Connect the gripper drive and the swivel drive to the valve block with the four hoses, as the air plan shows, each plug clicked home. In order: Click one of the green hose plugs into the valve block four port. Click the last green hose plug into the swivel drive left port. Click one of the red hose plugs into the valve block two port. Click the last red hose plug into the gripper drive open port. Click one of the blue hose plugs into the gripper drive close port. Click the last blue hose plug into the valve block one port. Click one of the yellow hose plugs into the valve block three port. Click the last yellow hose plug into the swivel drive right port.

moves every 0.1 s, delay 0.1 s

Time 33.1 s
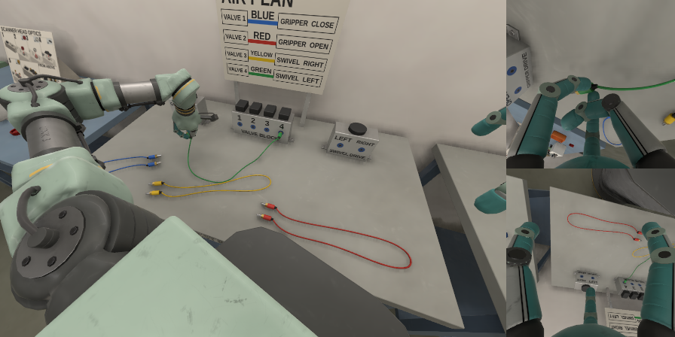C550 R574537279500600500420500560142t500418647i571541647m429541647e618505231 L444614388480594528554534423018t500472601i512499643m488498644e397549333 E536549

L571491476500515500500
L573495476500515500500
L573497476500516500500
L573498476500516499500
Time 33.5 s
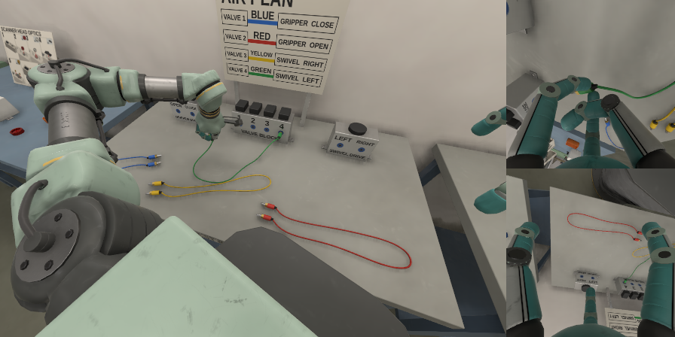C550 R574537279500600500420500560142t500418647i571541647m429541647e618505231 L467612381485594531540535415018t500472601i512499643m488498644e410544342 E536549

L573498477500516499500
L573498477499516499500
L573498477500515500500
L573499476500515500500
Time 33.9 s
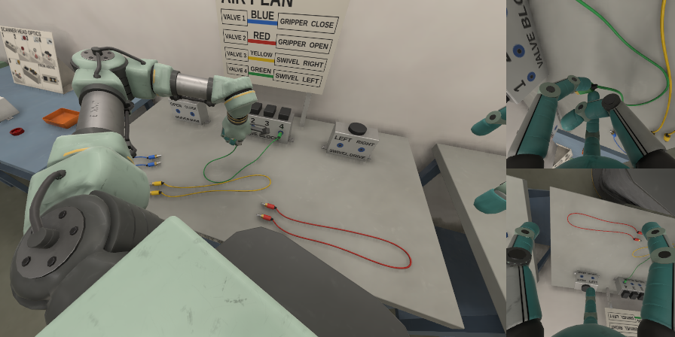C550 R574537279500600500420500560142t500418647i571541647m429541647e618505231 L487612376490594533526534410018t500472601i512499643m488498644e422542348 E536549

L573499476500515500500
L573499477500516499500
L573498477500516499500
L573498477500516499500
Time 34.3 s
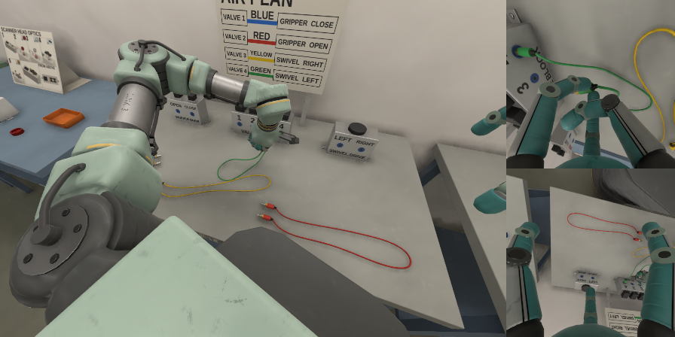C550 R574537279500600500420500560142t500418647i571541647m429541647e617504231 L510612369496594534511534407018t500472601i512499643m488498644e442541354 E536549

L573499477500516500500
L573499477500516500500
L573499478500516500500
L573499478500515499500
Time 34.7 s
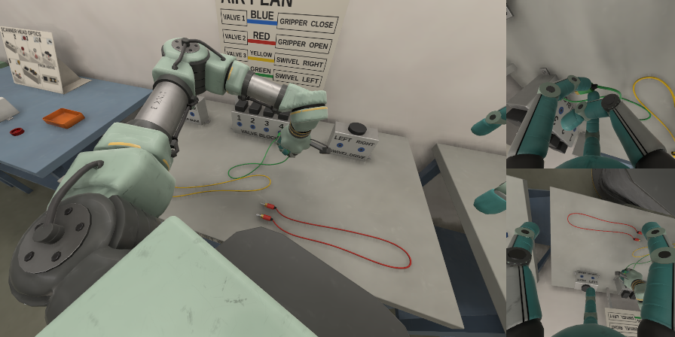C550 R574537279500600500420500560142t500418647i571541647m429541647e617504231 L533613362501594534495534406018t500472601i512499643m488498644e463540355 E536549

L572499478500515499500
L571500479500515499500
L567502484500514500500
L560504491500513500500
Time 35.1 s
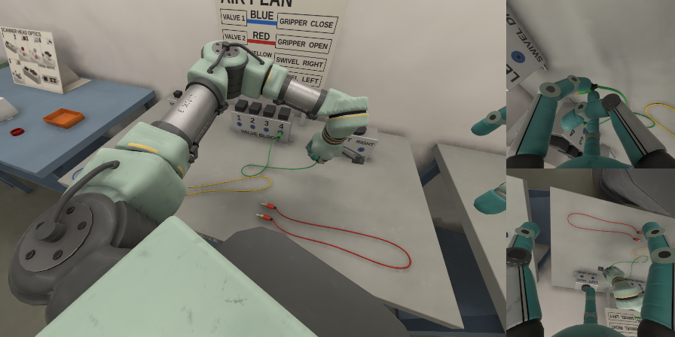C550 R574537279500600500420500560142t500418647i571541647m429541647e617504231 L559613355508594533478534409018t500472601i512499643m488498644e488541351 E536549

L549507502500510499500
L538510513500507499500
L525510521500504499500
L516509524
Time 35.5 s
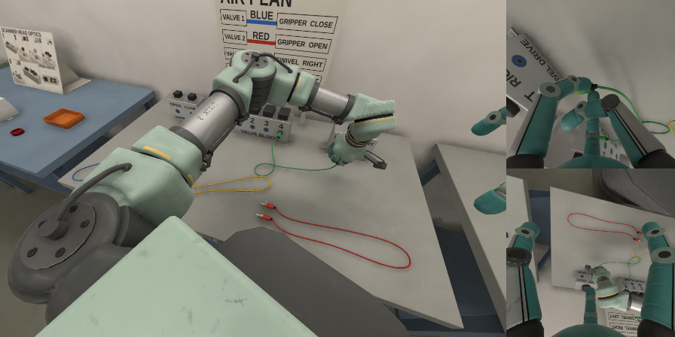C550 R574537279500600500420500560142t500418647i571541647m429541647e617504231 L572616356510594532470534411018t500472601i512499643m488498644e497543347 E536549

L509505520
L504502514
hold
L500499503
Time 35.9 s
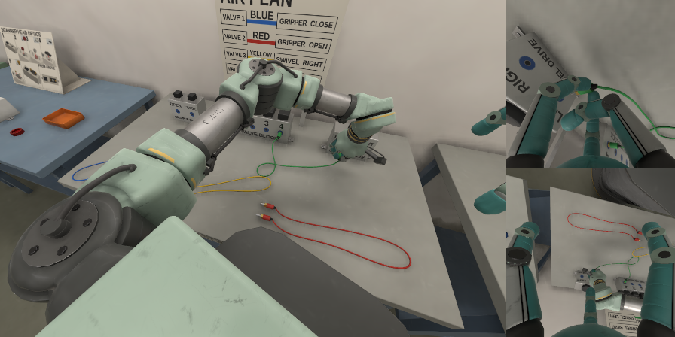C550 R574537279500600500420500560142t500418647i571541647m429541647e617504231 L576618363511594532469534411018t500472601i512499643m488498644e500546346 E536549

hold
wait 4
L498499499
hold
hold
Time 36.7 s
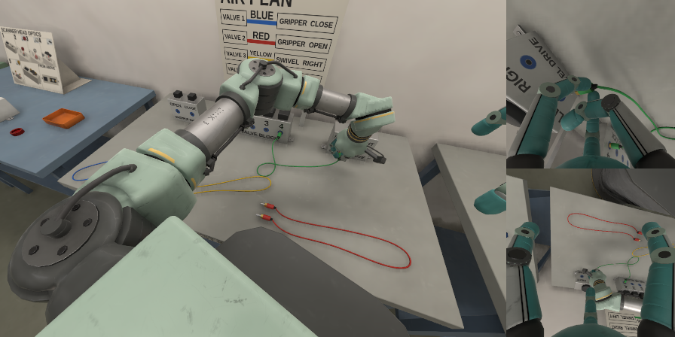C550 R574537279500600500420500560142t500418647i571541647m429541647e617504231 L576618363511594532469534411018t500472601i512499643m488498644e500547346 E536549

L498499500
hold
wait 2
L500498502
L501498505499500500500
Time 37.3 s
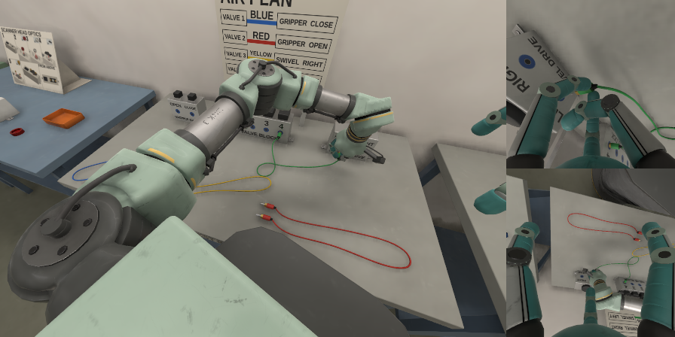C550 R574537279500600500420500560142t500418647i571541647m429541647e617504231 L576618363511594532469534411018t500472601i512499643m488498644e500547346 E536549

L502498510
L503498513498500500500
L504498514
L504498514498500501500
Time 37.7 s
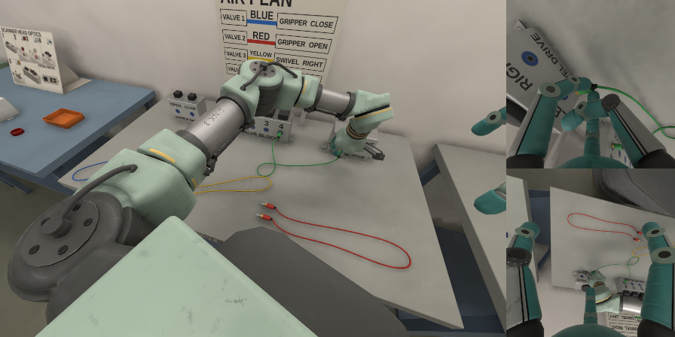C550 R574537279500600500420500560142t500418647i571541647m429541647e617504231 L577618367511595530469532411018t500472601i512499643m488498644e501547345 E536549

L504498513
L503498512
L503499511
L502499510
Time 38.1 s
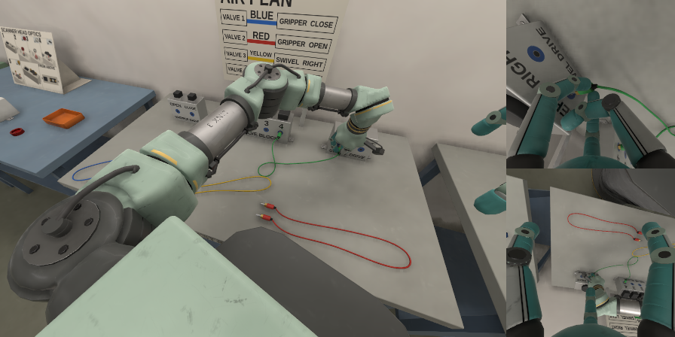C550 R574537279500600500420500560142t500418647i571541647m429541647e617504231 L578618371510595529469531410018t500472601i512499643m488499643e503548344 E536549

L502498509
L501498508
L501498507
L500499504501499499500
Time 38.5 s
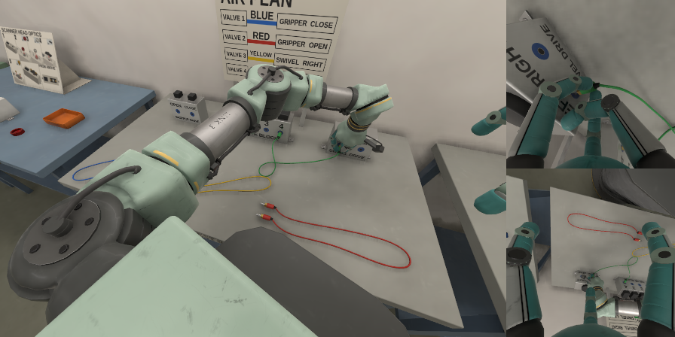C550 R574537279500600500420500560142t500418647i571541647m429541647e617504231 L579618373510595529468530410018t500472601i512501643m488502643e505549343 E536549

hold
hold
hold
hold
Lt500500502i508495499m492495499
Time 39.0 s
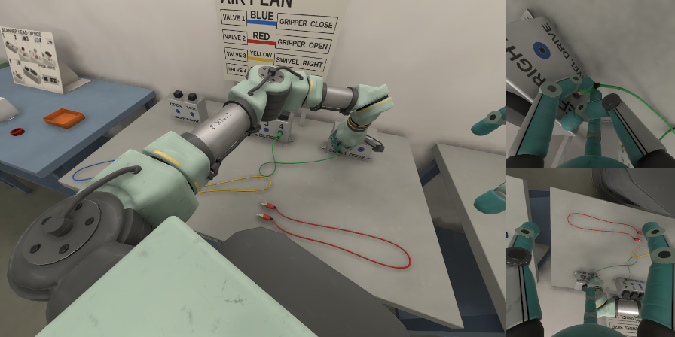C550 R574537279500600500420500560142t500418647i571541647m429541647e617505231 L579618373510595529469531410018t500472601i511501643m488502643e505549343 E536549

hold
Lt500500499i508496499m492496499
Li508494502m492494502
L498498499i502495503m499494503
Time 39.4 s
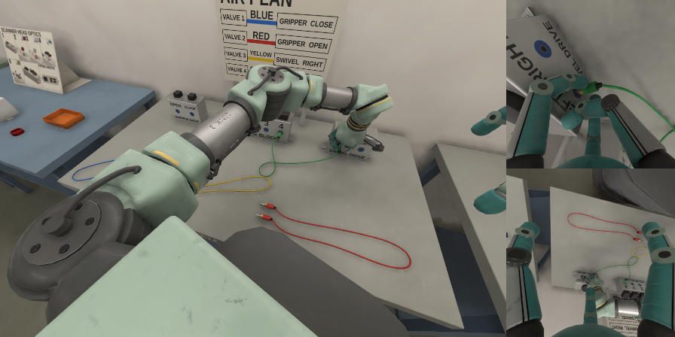C550 R574537279500600500420500560142t500418647i571541647m429541647e617504231 L579618374510595530469531410029t500472601i519496642m480497642e505549343 E536549

Li498496504m502495504
Li496497503m504497503
Lt500500501m503498502
Li498499501
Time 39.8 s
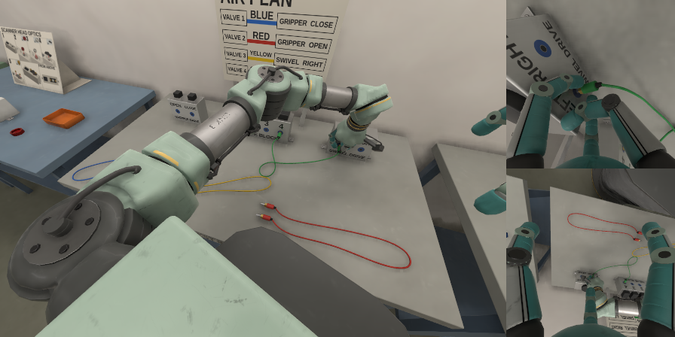C550 R574537279500600500420500560142t500418647i571541647m429541647e617504231 L579618374510595530469531410030t500472600i518491646m482492646e505549343 E536549

Lt500500502
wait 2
L498499497
L497500494501500500500
L496501490502501500500
L495501487502501499500
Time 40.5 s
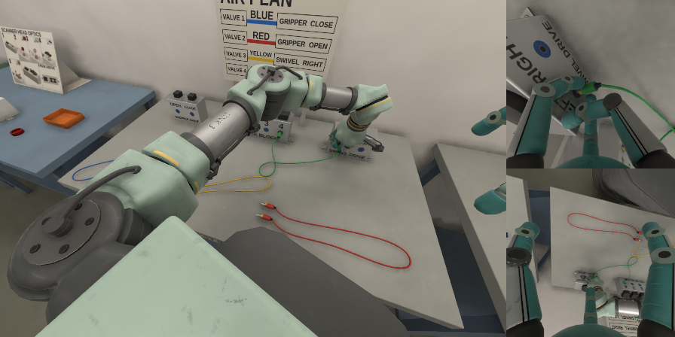C550 R574537279500600500420500560142t500418647i571541647m429541647e617504231 L579618373510595530469532410029t500472603i517491646m483491646e504548344 E536549

L495501487502500499500
L495500490502500499500
hold
L497499497
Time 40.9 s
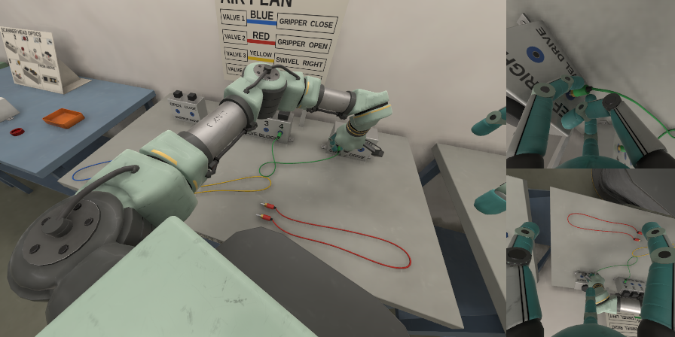C550 R574537279500600500420500560142t500418647i571541647m429541647e617504231 L578619370511594532469534411029t500472603i517491646m483491646e502548345 E536549

hold
hold
hold
Li492504501m509504500
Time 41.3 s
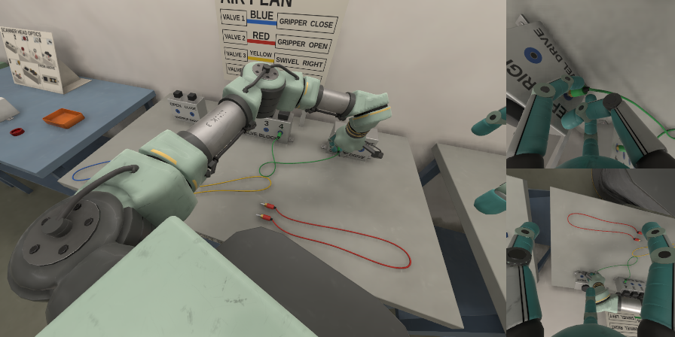C550 R574537279500600500420500560142t500418647i571541647m429541647e617504231 L577619369511594533469534411029t500472603i517491646m483491646e502548345 E536549

Li489506498m511506498
Li488507497m512507497
Li485508493m514507494
Li484507491m515507492
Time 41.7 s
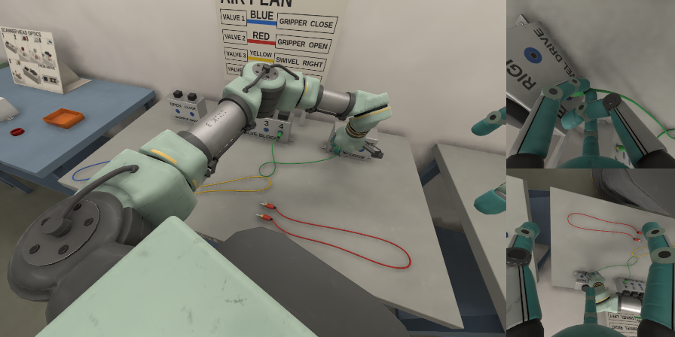C550 R574537279500600500420500560142t500418647i571541647m429541647e617504231 L577619369511594533469535411016t500472603i509497646m491496646e502548345 E536549

Li482506489m515506492
L499499498t500500499i481504489
Li480502489
Li479501488
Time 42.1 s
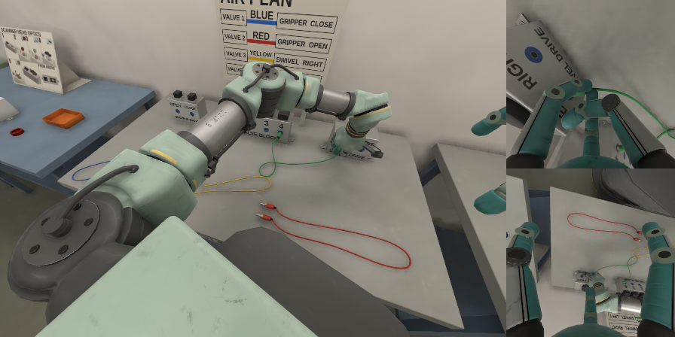C550 R574537279500600500420500560142t500418647i571541647m429541647e617504231 L578619369511594533469535411014t500472602i507498645m490498646e502548345 E536549

hold
hold
hold
hold
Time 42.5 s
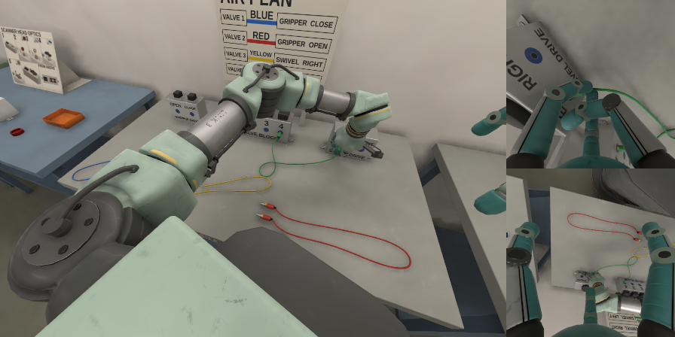C550 R574537279500600500420500560142t500418647i571541647m429541647e617504231 L578619369511594533469535411014t500472602i506498645m490497647e502548345 E536549

L499498500
L499498501
L500497503
L501497506
L502497508
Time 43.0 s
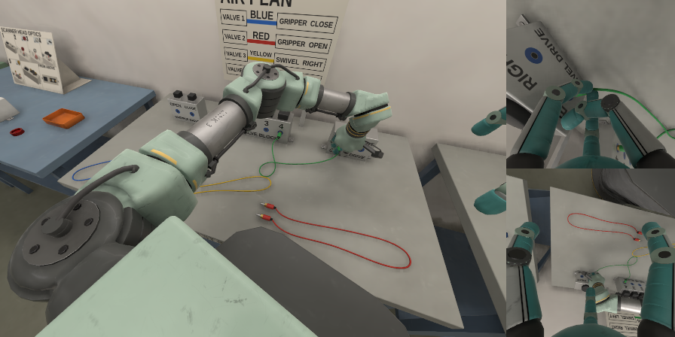C550 R574537279500600500420500560142t500418647i571541647m429541647e617504231 L578619370511594532469534411014t500472602i505499644m489498647e502548345 E536549

L502497511
L502498512i496497499
L502498514t500500501i494493499
L503498515i491489498
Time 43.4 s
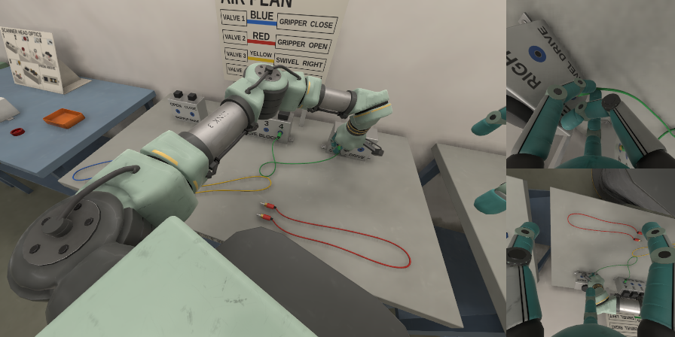C550 R574537279500600500420500560142t500418647i571541647m429541647e617505231 L579619372511594532469534411015t500472602i506504643m490504645e504549344 E536549

L503498516i490489499
L503498516i490489499
L502499516t500500498i491489500
hold
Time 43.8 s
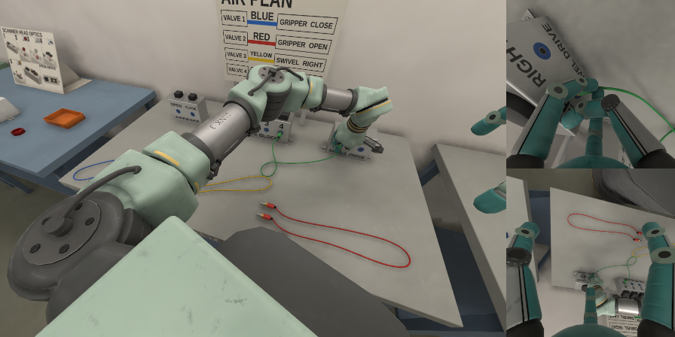C549 R574537280500600500420500560142t500418647i571541647m429541647e617505232 L580618375511594531469533411018t500472603i506508641m490508644e506549344 E536549

hold
L500499510
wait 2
L499499506
L498500502
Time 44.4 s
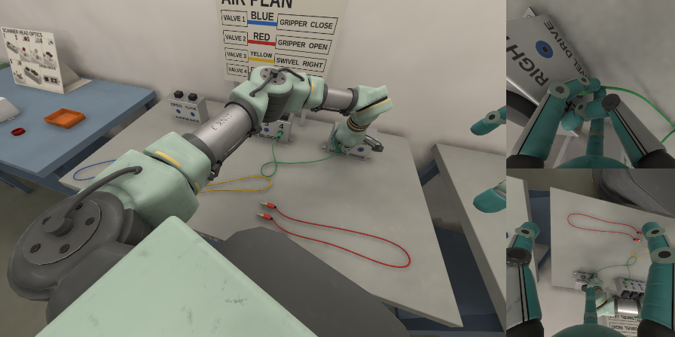C549 R574537280500600500420500560142t500418647i571541647m429541647e617505232 L580618375511594531469533411020t500472601i506510641m490510643e506549344 E536549

L496500496
L494500491
L493500489
L494500489
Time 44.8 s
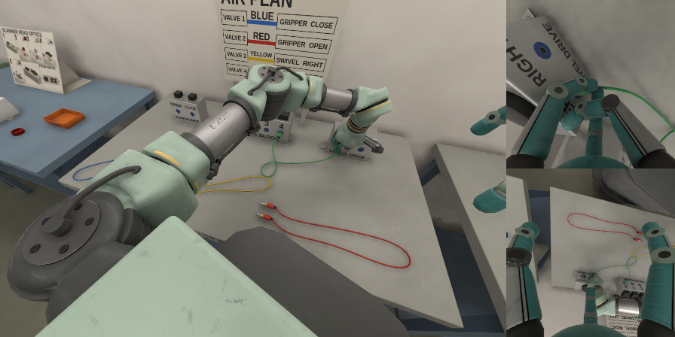C550 R574538279500600500420500560142t500418647i571541647m429541647e617505231 L579618373511594532469534411014t500472601i507503643m491504645e504548344 E536549

L495500491i494495499
Li489496496
Li485498494
Lt500500501i481501490
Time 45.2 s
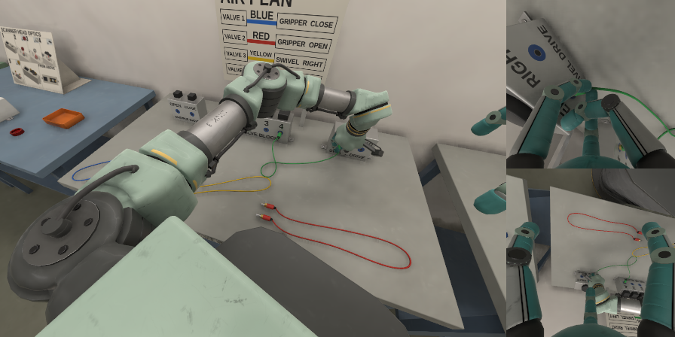C550 R574537279500600500420500560142t500418647i571541647m429541647e617504231 L578618371512594533469535411014t500472601i508497645m492497647e502548344 E536549

Li480502489
Lt500500501i480502488
L498499498t500500501i505491499m492495500
hold
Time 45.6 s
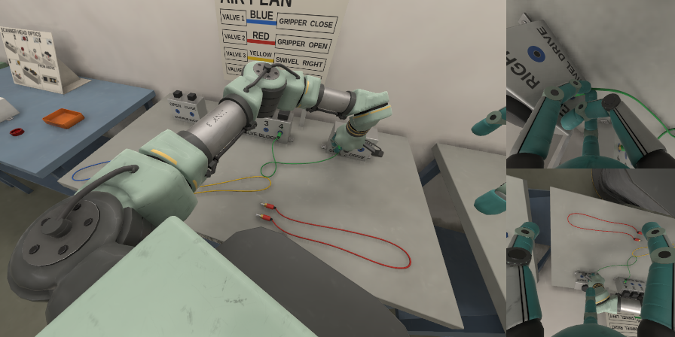C550 R574537279500600500420500560142t500418647i571541647m429541647e617504231 L578619370511594533469535411017t500472602i507495645m489494647e502548344 E536549

Lt500500498i506492499m492495499
Li508496499
Li511498500m499500501
Li509500502m501501501
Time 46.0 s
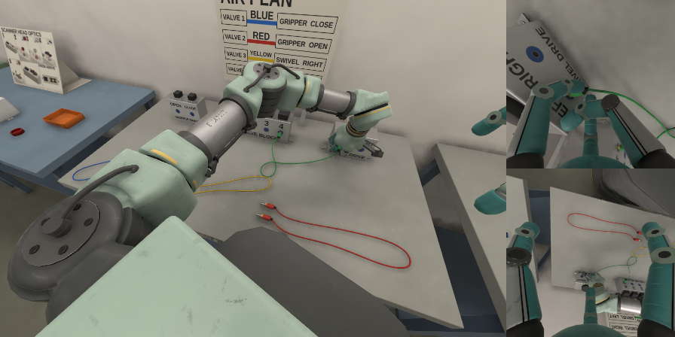C550 R574537279500600500420500560142t500418647i571541647m429541647e617504231 L578619370511594533469534411030t500472600i516488643m482490646e502548345 E536549

Lt500500501i503502503
Li498502503
Lt500500502
hold
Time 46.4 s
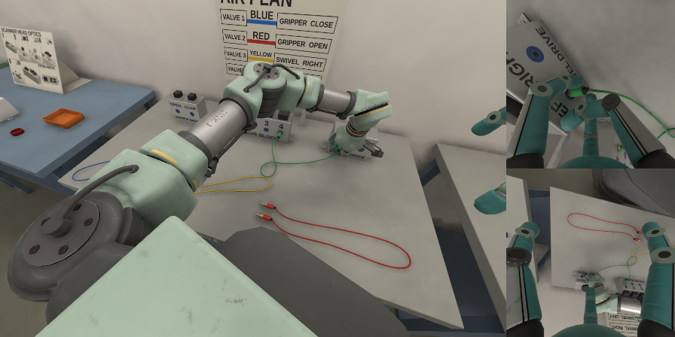C550 R574537279500600500420500560142t500418647i571541647m429541647e617504231 L578619370511594533469534411030t500471601i519490646m483491647e502548345 E536549

Lm500499499
Li499500500
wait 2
L499495498
L498491496e499500500
L496484490
